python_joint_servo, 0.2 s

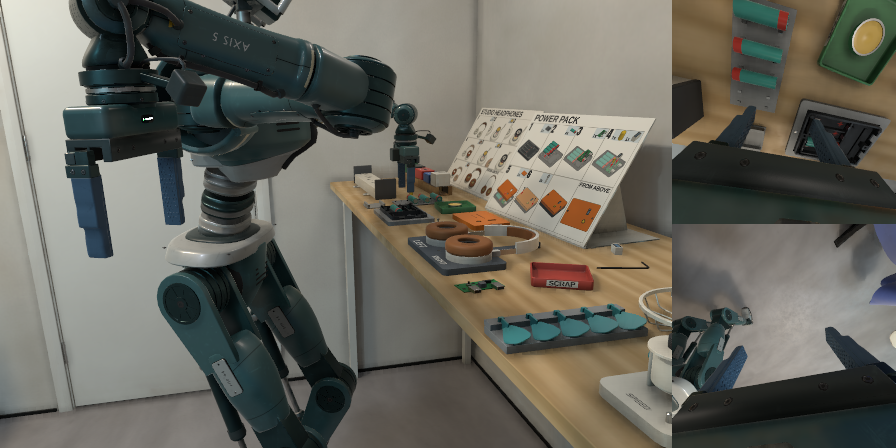R joints 88 18 72 113 84 108 48, 164 -571 1075, 0 0 -100, 0 -100 0, 110. L joints 83 108 -98 111 87 -76 28, 261 536 916, 0 0 -100, 44 -90 0, 76. Torso joints 419. Base. Camera 499 -1011 1200, -28 93 -24, 96 27 -4
right.servo_j([1.540, 0.320, 1.261, 1.967, 1.472, 1.877, 0.844])
right.gripper.move(0.110)
left.servo_j([1.451, 1.892, -1.713, 1.932, 1.517, -1.322, 0.495])
left.gripper.move(0.076)
torso.move(0.419)
base.move(0.000, 0.000, 0.000)

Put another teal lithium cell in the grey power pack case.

left.servo_j([1.439, 1.860, -1.704, 1.783, 1.551, -1.312, 0.374])
